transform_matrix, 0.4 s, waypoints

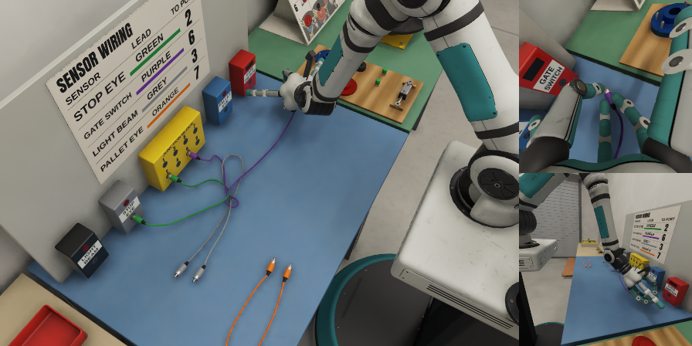R 612 -219 62, 58 -55 -60, -56 26 -79, 17, tips 0 -16 147, 113 -36 129, 11 13 147, -11 13 147, -113 -37 129. Base. Camera 207 618 958, 30 -49 -82, -86 -51 -1
matrix: -0.588 -0.563 0.581 0.612 -0.793 0.256 -0.553 -0.219 0.163 -0.786 -0.597 0.062; gripper: 0.017; thumb: 0.000 -0.016 0.147; index: 0.113 -0.036 0.129; middle: 0.011 0.013 0.147; ring: -0.011 0.013 0.147; little: -0.113 -0.037 0.129
base: 0.000 0.000 0.000

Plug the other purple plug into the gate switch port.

matrix: -0.412 -0.625 0.663 0.629 -0.890 0.120 -0.441 -0.209 0.196 -0.771 -0.605 0.062; gripper: 0.020; index: 0.113 -0.037 0.129; middle: -0.017 0.009 0.133; ring: 0.017 0.009 0.133; little: -0.112 -0.036 0.129
